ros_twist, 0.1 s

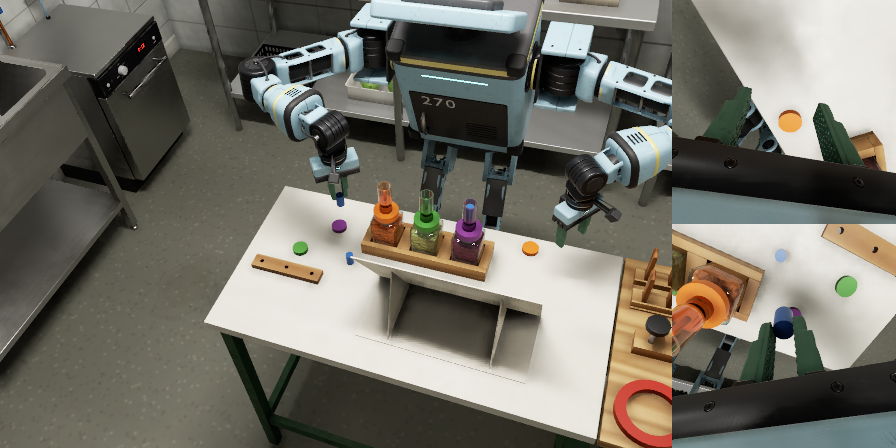R 454 -211 226, 0 0 -100, 59 -80 0, 19. L 343 353 123, 0 0 -100, 80 -60 0, 62. Base. Camera 1487 336 1410, -59 -32 -74, -37 92 -11

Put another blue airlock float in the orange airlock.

right_twist: {linear: {x: -0.090, y: 0.180, z: 0.142}, angular: {x: 0.00, y: 0.00, z: 0.00}}
right_gripper: {position: 0.009}
left_twist: {linear: {x: 0.000, y: 0.000, z: 0.000}, angular: {x: 0.00, y: 0.00, z: 0.00}}
left_gripper: {position: 0.062}
cmd_vel: {linear: {x: 0.000, y: 0.000}, angular: {z: 0.00}}
